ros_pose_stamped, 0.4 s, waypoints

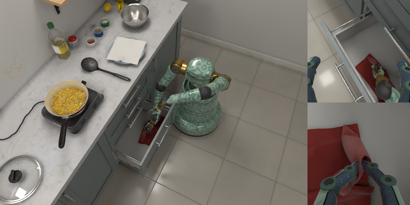R 477 -273 295, 43 -33 -84, 1 -93 37, 0, tips 0 -1 97, 0 5 99. L 534 -170 686, 49 -34 -80, -57 -82 0, 83, tips 0 48 97, 0 -48 97. Camera 1258 266 2193, -47 -27 -84, -45 89 -3
right_pose: {position: {x: 0.4773, y: -0.2727, z: 0.2947}, orientation: {x: 0.957, y: 0.045, z: 0.218, w: 0.184}}
right_gripper: {position: 0.0000}
right_thumb: {thumb_x: 0.0000, thumb_y: -0.0011, thumb_z: 0.0969}
right_index: {index_x: 0.0000, index_y: 0.0046, index_z: 0.0989}
left_pose: {position: {x: 0.5344, y: -0.1701, z: 0.6856}, orientation: {x: 0.905, y: -0.285, z: 0.301, w: 0.095}}
left_gripper: {position: 0.0832}
left_thumb: {thumb_x: 0.0000, thumb_y: 0.0482, thumb_z: 0.0965}
left_index: {index_x: 0.0000, index_y: -0.0479, index_z: 0.0965}

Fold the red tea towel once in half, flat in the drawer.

right_pose: {position: {x: 0.4820, y: -0.2301, z: 0.2672}, orientation: {x: 0.961, y: 0.121, z: 0.235, w: 0.080}}
right_thumb: {thumb_x: 0.0000, thumb_y: 0.0149, thumb_z: 0.0869}
right_index: {index_x: 0.0000, index_y: -0.0214, index_z: 0.0816}
left_pose: {position: {x: 0.5344, y: -0.1701, z: 0.6855}, orientation: {x: 0.905, y: -0.285, z: 0.301, w: 0.095}}
left_thumb: {thumb_x: 0.0000, thumb_y: 0.0475, thumb_z: 0.0964}
left_index: {index_x: 0.0000, index_y: -0.0478, index_z: 0.0966}
